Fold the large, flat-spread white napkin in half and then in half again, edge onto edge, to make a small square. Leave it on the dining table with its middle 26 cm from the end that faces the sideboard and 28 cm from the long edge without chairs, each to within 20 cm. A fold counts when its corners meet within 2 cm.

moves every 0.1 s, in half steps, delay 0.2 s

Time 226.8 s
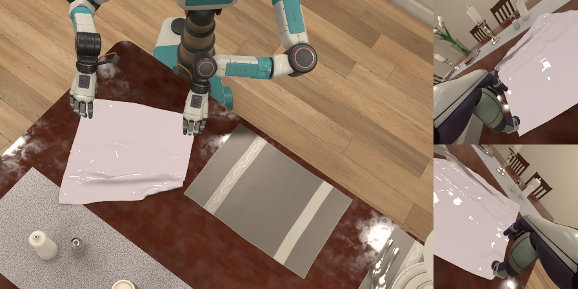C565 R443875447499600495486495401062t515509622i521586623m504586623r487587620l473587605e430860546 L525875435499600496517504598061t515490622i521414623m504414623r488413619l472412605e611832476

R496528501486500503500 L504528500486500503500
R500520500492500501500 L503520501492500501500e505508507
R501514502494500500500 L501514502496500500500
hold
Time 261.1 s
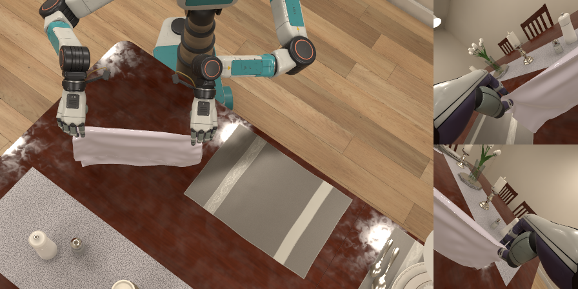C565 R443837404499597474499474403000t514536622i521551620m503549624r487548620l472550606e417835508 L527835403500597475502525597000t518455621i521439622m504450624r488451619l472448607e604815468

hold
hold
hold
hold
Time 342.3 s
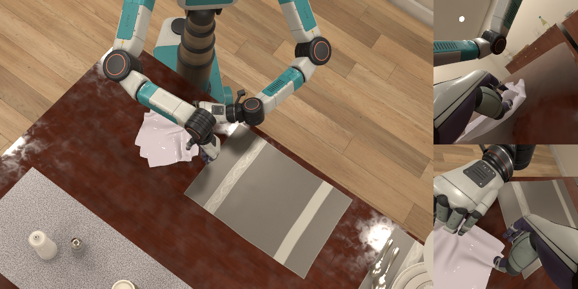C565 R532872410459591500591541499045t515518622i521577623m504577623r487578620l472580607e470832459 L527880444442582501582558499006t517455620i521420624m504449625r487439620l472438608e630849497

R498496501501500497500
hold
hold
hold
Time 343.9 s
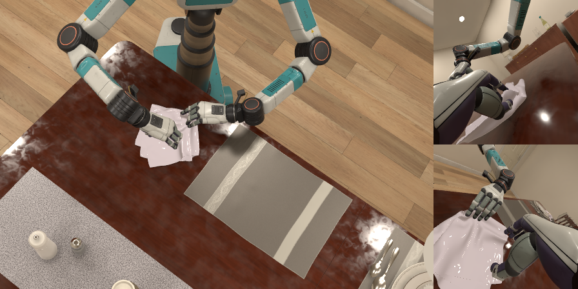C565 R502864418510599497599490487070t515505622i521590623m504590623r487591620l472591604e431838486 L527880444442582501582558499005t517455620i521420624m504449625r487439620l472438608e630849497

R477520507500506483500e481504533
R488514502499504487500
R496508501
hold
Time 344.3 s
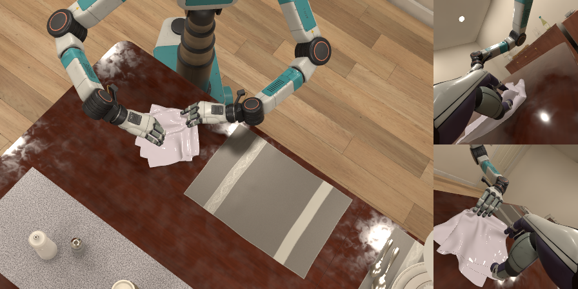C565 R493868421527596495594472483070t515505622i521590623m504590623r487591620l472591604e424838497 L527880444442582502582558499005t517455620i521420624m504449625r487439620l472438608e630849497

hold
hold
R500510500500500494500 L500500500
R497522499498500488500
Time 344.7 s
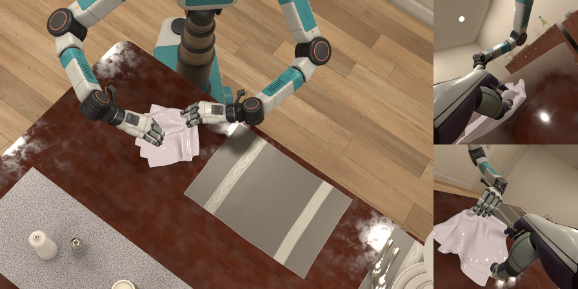C565 R493869421530595494594470482070t515505622i521590623m504590623r487591620l472591604e423839499 L527880444442582501582558499005t517455620i521420624m504449625r487439620l472438608e630849497

R497532499496500484500
R497534499496500484500
R498530501497500486500
R500524500498500490500
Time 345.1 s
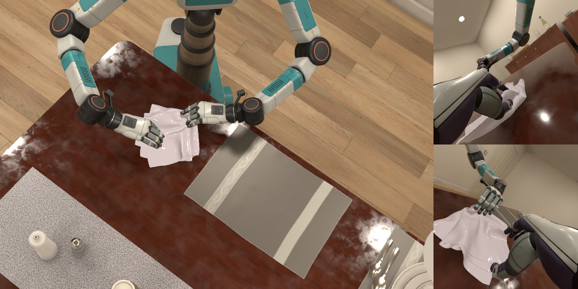C565 R492875421539592492590460483070t515505622i521590623m504590623r487591620l472591604e425843501 L527880444442582501582558499005t517455620i521420624m504449625r487439620l472438608e630849497

R500518500500500494500
R500510500499500496500
R498504501499500498500
hold
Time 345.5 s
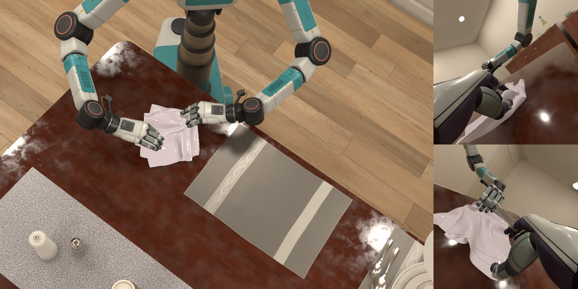C565 R493879420545589491587454483070t515506622i521590623m504590623r487591620l472591604e427848502 L527880444442582501582558499005t517455620i521420624m504449625r487439620l472438608e630849497

hold
R503502497t499498500
R505502490
R507502484t499497500
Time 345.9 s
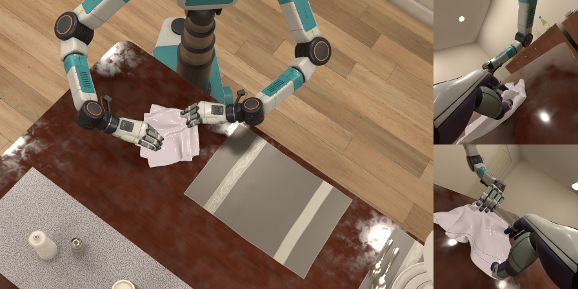C565 R492879420546589491587454483069t515507622i521590623m504590623r487591620l472591604e427848503 L527880444442582501582558499005t517455620i521420624m504449625r487439620l472438608e630849497

R508502482
R505502481
R505502481t499497500
R507502480
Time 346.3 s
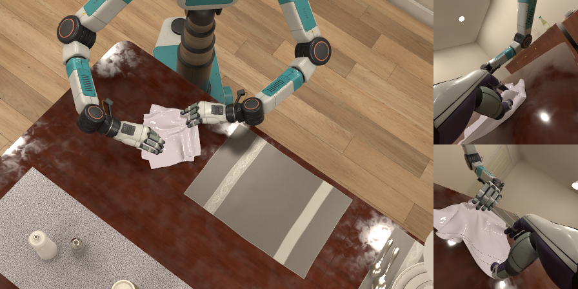C565 R494879417546589491587454483069t516506622i521590623m504590623r487591620l472591604e429849500 L527880444442582501582558499005t517455620i521420624m504449625r487439620l472438608e630849497

R507502480t498497500
R504502483t498497500
R504502488
R503502492
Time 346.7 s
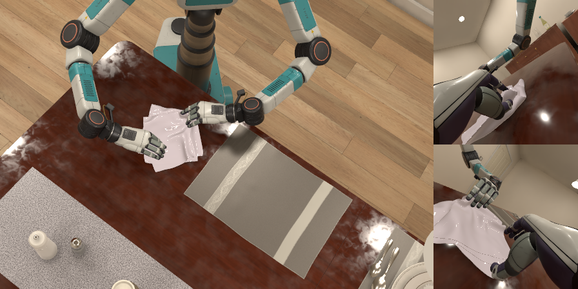C565 R495879413546589491587453483070t516505622i521590623m504590623r487591620l472591604e432849496 L527880444442582501582558499005t517455620i521420624m504449625r487439620l472438608e630849497

hold
hold
hold
hold
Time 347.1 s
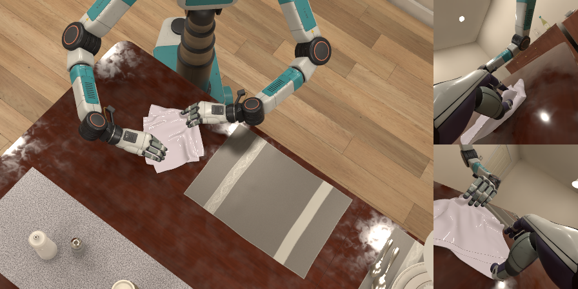C565 R496879411546589491587454484071t515505622i521590623m504590623r487591620l472591604e434849494 L527880444442582501582558499005t517455620i521420624m504449625r487439620l472438608e630849497

hold
R500494500
R503484497501500502500
R512472487500500506500t500499500
R524466478501500508500t501502500
R536468467501500508500 L503500501
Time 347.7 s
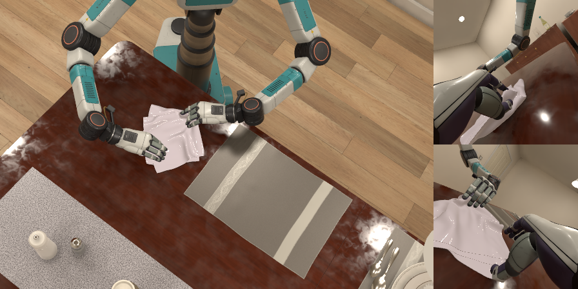C565 R496878411545589491587454483072t514503622i521590623m504590623r487591620l472591604e434849493 L527880444442582502582558499005t518455620i521420624m504449625r487439620l472438608e630849497

R540474459501500508500
R543482456501500508500
R542490454501500508500e541482450
R539496457501500508500
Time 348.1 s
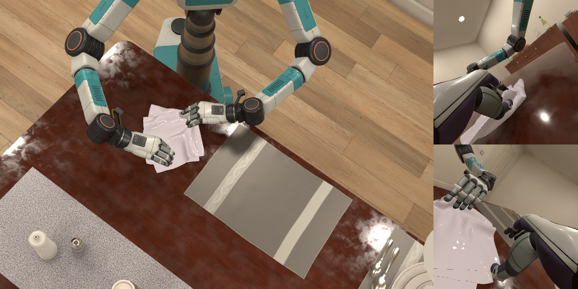C565 R502872404539592492590460483071t515505622i521590623m504590623r487591620l472591604e439846485 L527880444442582501582558499005t518455620i521420624m504449625r487439620l472438608e630849497

R535498463501500508500
R527506475501500508500
R517508483500502506500
R508506493500502504500
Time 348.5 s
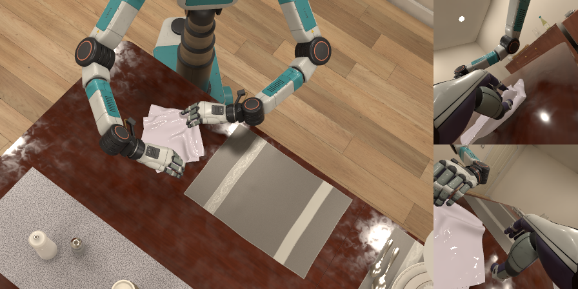C565 R511871394533594494592466483070t515505622i521590623m504590623r487591620l472591604e448842474 L527880444442582501582558499005t518455620i521420624m504449625r487439620l472438608e630849497

hold
hold
hold
hold
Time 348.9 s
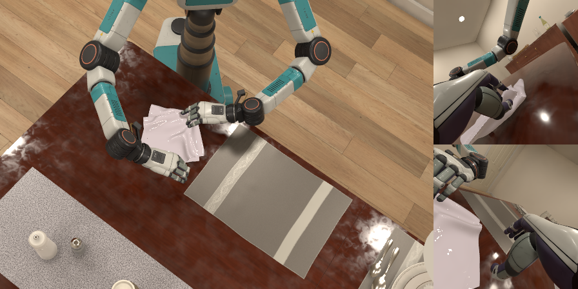C565 R513872392530595494594470482070t515505622i521590623m504590623r487591620l472591604e451842472 L527880444442582501582558499005t518455620i521420624m504449625r487439620l472438608e630849497

hold
R496506506499500498500
R492514512500500494500
R491522514500500494500
R492526512498500494500
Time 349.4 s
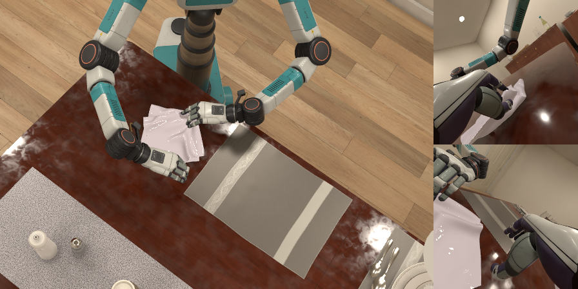C565 R513873393531595494593468482070t515505622i521590623m504590623r487591620l472591604e451842472 L527880443442582501582558499005t518455620i521420624m504449625r487439620l472438608e630849497

R495524508498500494500
R497522503500500496500 L500500500
R500514500 L500498500
R503510501499500498500
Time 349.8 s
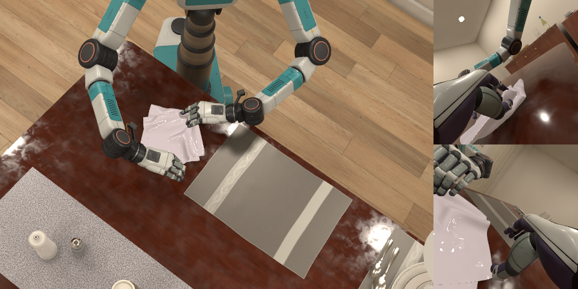C565 R511879395535593493592464482070t515505622i521590623m504590623r487591620l472591604e449846476 L527880444442582501582558499005t518455620i521420624m504449625r487439620l472438608e630849497

hold
R498502501
R493502503
R486502503
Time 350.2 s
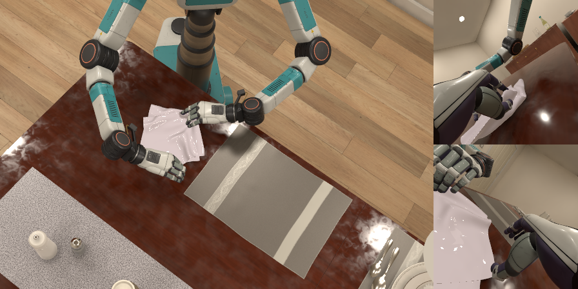C565 R511880395536593493591463482070t515505622i521590623m504590623r487591620l472591604e450847477 L527880444442582501582558499005t518455620i521420624m504449625r487439620l472438608e630849497

R482500505
R481500505t500497500
R479500506
R478500509
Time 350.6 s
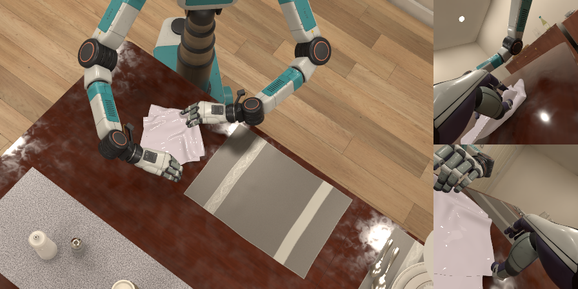C565 R508880395536593493591463482068t515507622i521590623m504590623r487591620l472591604e449847477 L527880444442582501582558499005t518455620i521420624m504449625r487439620l472438608e630849497

R480500510t500497500
R482500509
R484500508t500496500
R488502509
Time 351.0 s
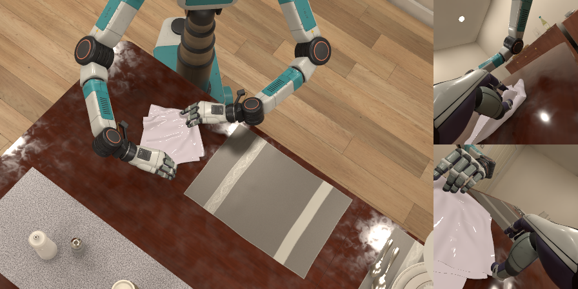C565 R504880397536593493591463482069t515506622i521590623m504590623r487591620l472591604e446847479 L527880444442582501582558499005t518455620i521420624m504449625r487439620l472438608e630849497

R494502507
hold
hold
hold
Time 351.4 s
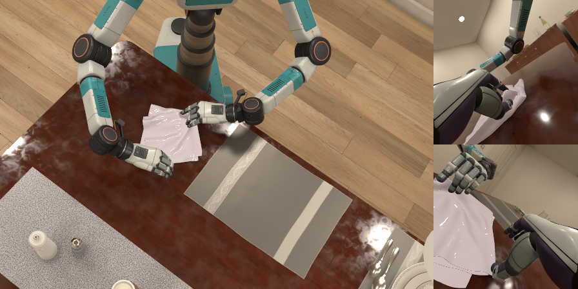C565 R502880398536593493591463482070t515506622i521590623m504590623r487591620l472591604e444847481 L527880444442582501582558499005t518455620i521420624m504449625r487439620l472438608e630849497

R496502500
R490500502t501496500
R487500505
R488502509
R494502511
R496502512
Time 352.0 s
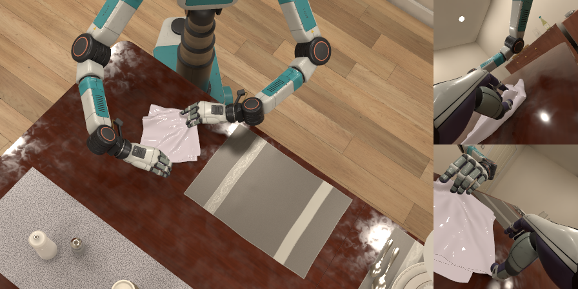C565 R500880399536593493591463482070t515505622i521590623m504590623r487591620l472591604e443846482 L527880444442582501582558499005t518455620i521420624m504449625r487439620l472438608e630849497

R498502511
R502502510
R502502506
R501500502
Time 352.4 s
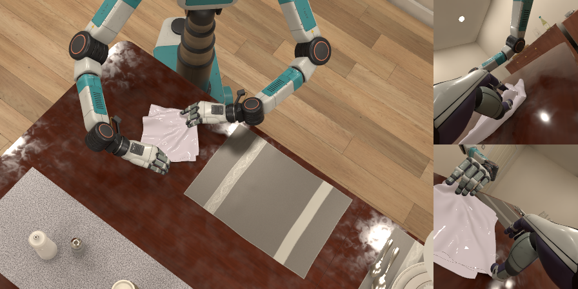C565 R499880401536593493591463482071t515505622i521590623m504590623r487591620l472591604e441847484 L527880444442582501582558499005t518455620i521420624m504449625r487439620l472438608e630849497

R501496502
R500488504499498498500t501498500
R500472511t501500500
R499458520499498498500t500502500e474484510
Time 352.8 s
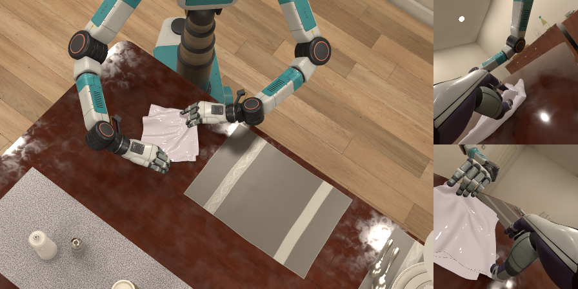C565 R499880402536593493591463482072t515503622i521590623m504590623r487591620l472591604e440847484 L527880444442582501582558499005t518455620i521420624m504449625r487439620l472438608e630849497

R499452541
R499454565501498497500t499502500
R499460582500496496500
R500470590
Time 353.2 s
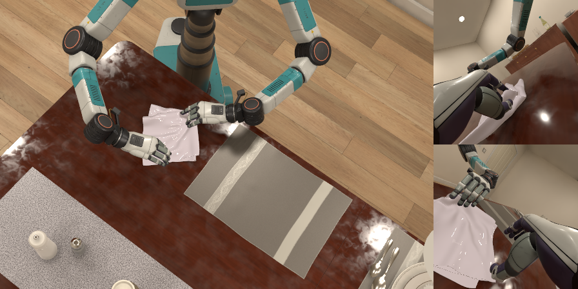C565 R499872407537593493591462484071t516504622i521590623m504590623r487591620l472591604e434844488 L527880444442582502582558499005t518455620i521420624m504449625r487439620l472438608e630849497

R503482595501496497500
R506488599500496496500
R510496597500496496500e452464566
R514504593501496497500
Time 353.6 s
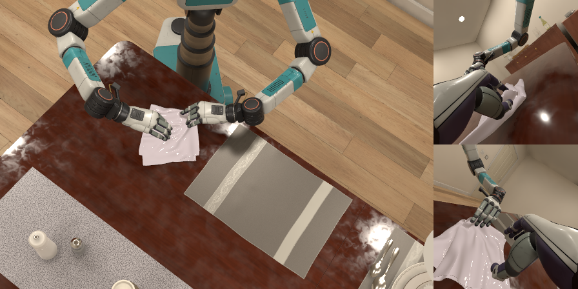C565 R499865427539592494591461486070t515505622i521590623m504590623r487591620l472591604e422840502 L527880444442582502582558499005t518455620i521420624m504449625r487439620l472438608e630849497

R520510585501494497500
R522514573500494496500
R523518549499496496500
R522518528499496498500
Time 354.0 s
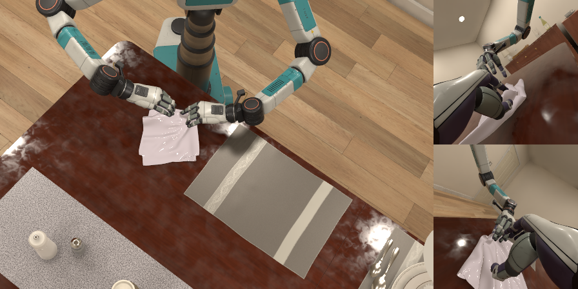C565 R502866447541591495590458488070t515505622i521590623m504590623r487591620l472591604e413833515 L527880444442582502582558499005t518455620i521420624m504449625r487439620l472438608e630849497

R513512512
hold
hold
hold
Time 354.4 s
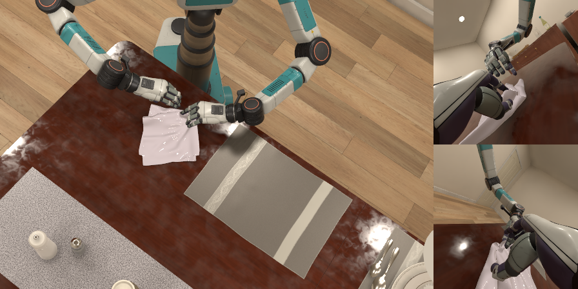C565 R506869455543590495590457491070t515505622i521590623m504590623r487591620l472591604e413833519 L527880444442582502582558499005t518455620i521420624m504449625r487439620l472438608e630849497

Re506512504
Re516538513
Re526556518
Re532562517
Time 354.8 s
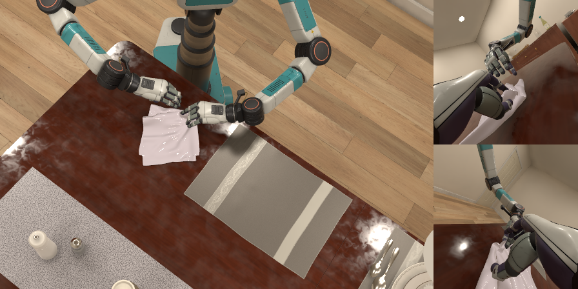C565 R506869455543590495590457491070t515505622i521590623m504590623r487591620l472591604e413835519 L527880444442582501582558499005t518455620i521420624m504449625r487439620l472438608e630849497

Re537564518
Re543564516
Re546560512
R500498500500500500500e533540507
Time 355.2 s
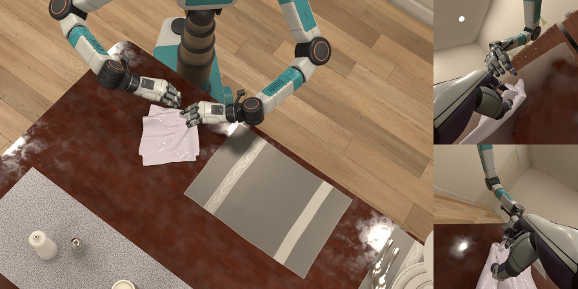C565 R506869455543590495590457491070t515505622i521590623m504590623r487591620l472591604e420848523 L527880444442582501582558499005t518455620i521420624m504449625r487439620l472438608e630849497

hold
hold
R499510498499500498500
R498522494
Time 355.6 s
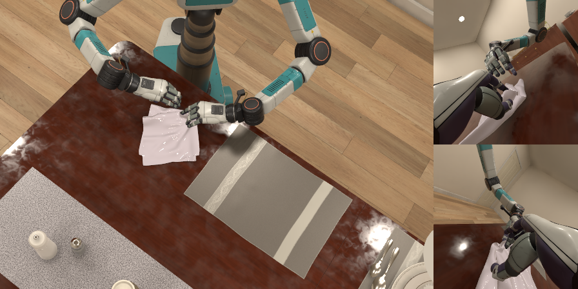C565 R506869455543590495590457491070t515505622i521590623m504590623r487591620l472591604e427857525 L527880444442582501582558499005t518455620i521420624m504449625r487439620l472438608e630849497

R495530493501500497500
R496532495500500496500
R497530497
R497524499499500498500
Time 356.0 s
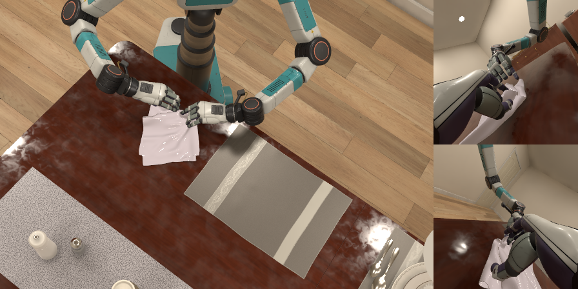C565 R505874454545589495589455491070t515505622i521590623m504590623r487591620l472591604e428858526 L527880444442582501582558499005t518455620i521420624m504449625r487439620l472438608e630849497

R500516500
R500510500
hold
Rt500499500 L502500499
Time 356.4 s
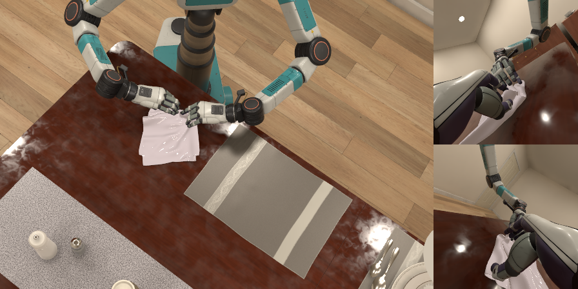C565 R505879453547588495588453491070t515506622i521590623m504590623r487591620l472591604e430860527 L527880444442582501582558499005t518455620i521420624m504449625r487439620l472438608e630849497

L506500500
Rt500498500 L509500501e509492501
L513500501
L517500500
Rt500497500 L519500499
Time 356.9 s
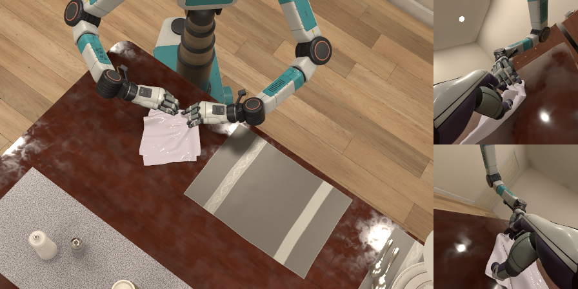C565 R505879453546589495588454491069t515506622i521590623m504590623r487591620l472591604e430860527 L528880444442582501582558499005t518455620i521420624m504449625r487439620l472438608e631849497

Rt500497501 L519500499
L515500501
L511500500
Rt500497500
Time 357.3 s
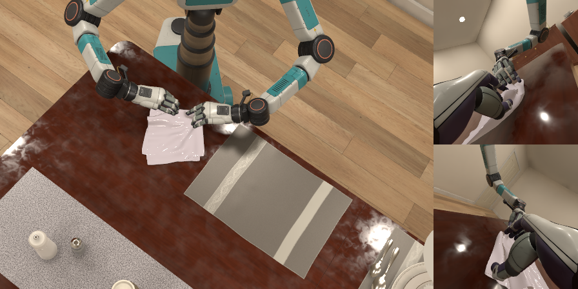C565 R505879453546589495588454491069t515506622i521590623m504590623r487591620l472591604e430860527 L532880444442582501582558499005t518454620i521420624m504449625r487439620l472438608e633848499

Rt500496500
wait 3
Rt500495499
hold
L501498497
hold
hold
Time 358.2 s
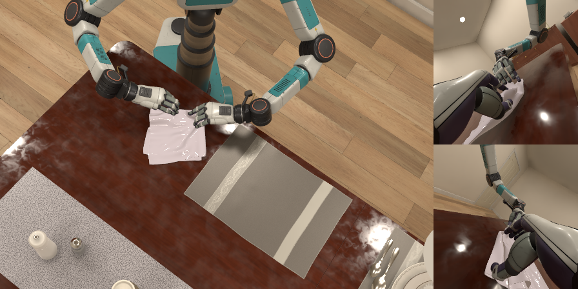C565 R505879453546589495588454491070t515506622i521590623m504590623r487591620l472591604e430860527 L534880444442582501582558499005t518454620i521420624m504449625r487439620l472438608e634848499

hold
R498494501
R497486499
R495472493501502502500t500498500
R492460484500502504500t500502500
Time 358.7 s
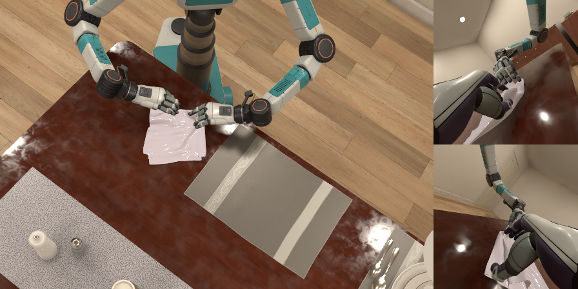C565 R505879453546589495588454491072t515504622i521590623m504590623r487591620l472591604e430860527 L534880443442582501582558499004t518454620i521420624m504450624r487439620l472438608e634848499

R488454464500502504500
R487454443500504506500t500503500
R489464427501504508500
R491476416500504506500
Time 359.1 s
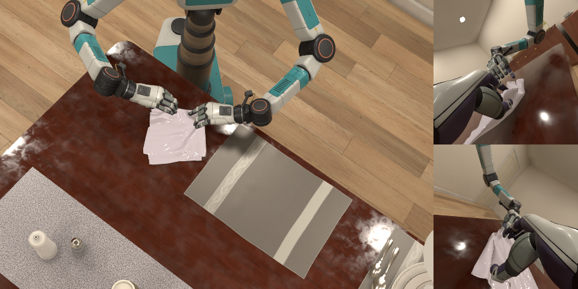C565 R503871448544590495589456490072t515504622i521590623m504590623r487591620l472591604e428857522 L534880443442582501582558499004t518454620i521420624m504450624r487439620l472438608e634848499

R495488410502504506500
R499496408500504506500
R503502409500504506500
R507508414500504506500
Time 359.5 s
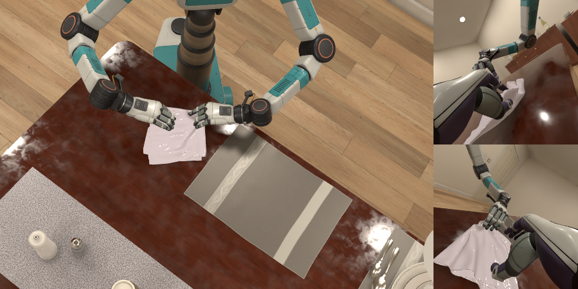C565 R501866430539592495591461487070t515505622i521590623m504590623r487591620l472591604e431854504 L534880443442582501582558499004t518454620i521420624m504450624r487439620l472438608e634848499

R510514419498504507500
R509518430498504507500
R509520451500504506500
R506520472500504506500
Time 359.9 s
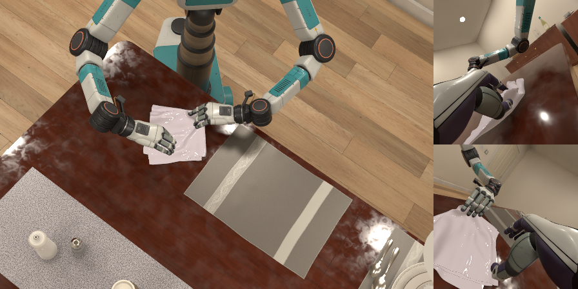C565 R502868411534594495593465484070t515505622i521590623m504590623r487591620l472591604e441851488 L534880443442582501582558499004t518454620i521420624m504450624r487439620l472438608e634848499

R503514486
hold
R501500502498500501500
hold
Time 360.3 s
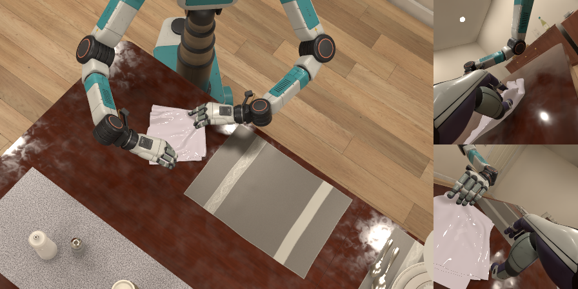C565 R504872403530595495593469482070t515505622i521590623m504590623r487591620l472591604e446850482 L534880443442582501582558499004t518454620i521420624m504450624r487439620l472438608e634848499

hold
R502506506499500498500
R505514513499500496500
R506522515500500494500
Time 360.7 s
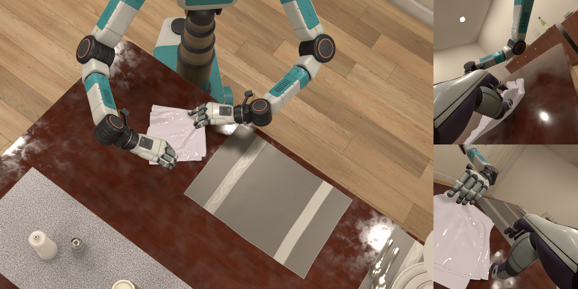C565 R504872403530595494594469482070t515505622i521590623m504590623r487591620l472591604e446850483 L534880443442582501582558499004t518454620i521420624m504450624r487439620l472438608e634848499

R504526511499500492500
R505526507498500494500
R502522506499500496500
R501514502
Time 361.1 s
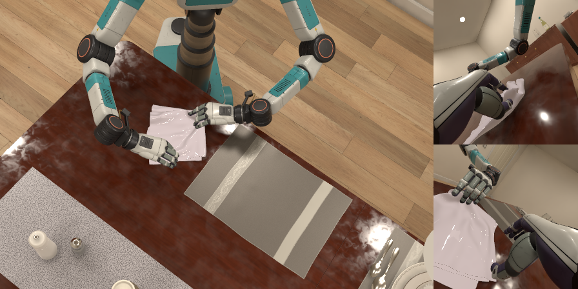C565 R505876405534594494592465482070t515505622i521590623m504590623r487591620l472591604e446854486 L534880443442582501582558499004t518454620i521420624m504450624r487439620l472438608e634848499

R500510500499500498500
hold
hold
R506500498t500499501
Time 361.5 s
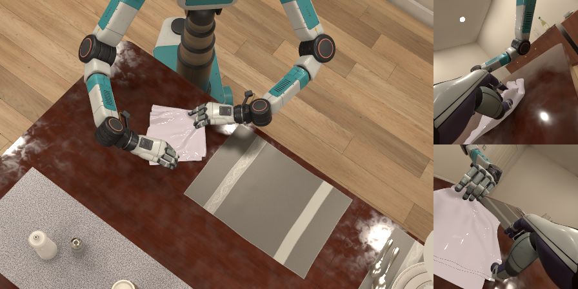C565 R505880406536593493591463483070t515506622i521590623m504590623r487591620l472591604e447855487 L534880443442582501582558499004t518454620i521420624m504450624r487439620l472438608e634848499

R513500495
R519502493
R521502492
R522502491
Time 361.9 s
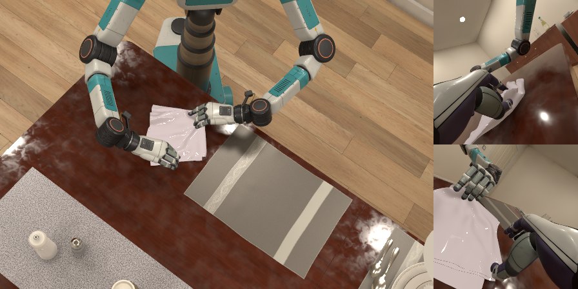C565 R507880405536593493591463483070t515505622i521590623m504590623r487591620l472591604e448855487 L534880443442582501582558499004t518454620i521420624m504450624r487439620l472438608e634848499

R524502491
R520502490
R514502492
R509502496
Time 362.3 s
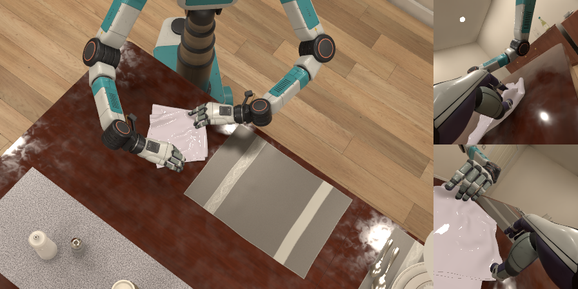C565 R511880403536593493591463483070t515505622i521590623m504590623r487591620l472591604e451856484 L534880443442582501582558499004t518454620i521420624m504450624r487439620l472438608e634848499

hold
hold
hold
R499496503t499499500
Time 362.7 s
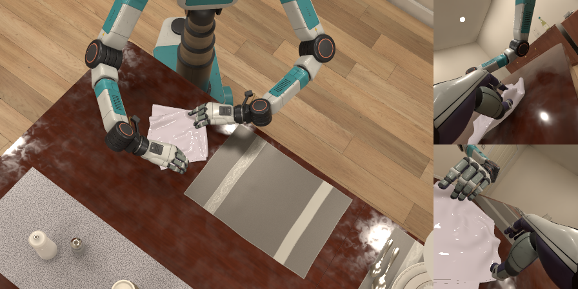C565 R513880402536593493591463483070t515505622i521590623m504590623r487591620l472591604e452855483 L534880443442582501582558499004t518454620i521420624m504450624r487439620l472438608e634848499

R498490505
R489480511t500500499
R479476519
R469482525
R464490529
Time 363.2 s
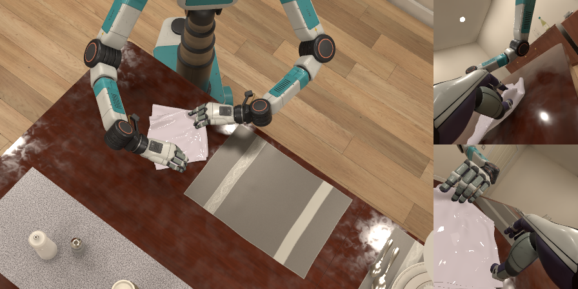C565 R512878403536593493591463483071t515505622i521590623m504590623r487591620l472591604e451855484 L534880443442582501582558499004t518454620i521420624m504450624r487439620l472438608e634848499

R464500533t500500501
R465510531
R473518523
R482520515
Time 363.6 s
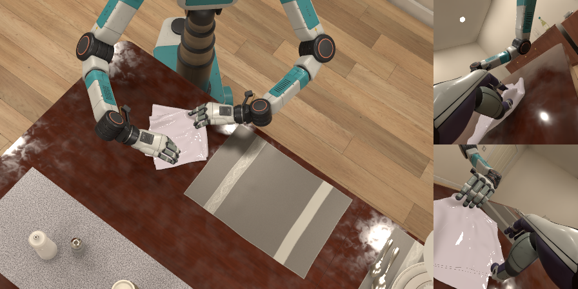C565 R505876409536593492591463483071t515505622i521590623m504590623r487591620l472591604e444855490 L534880443442582501582558499004t518454620i521420624m504450624r487439620l472438608e634848499

R492516507
R497512503
hold
hold
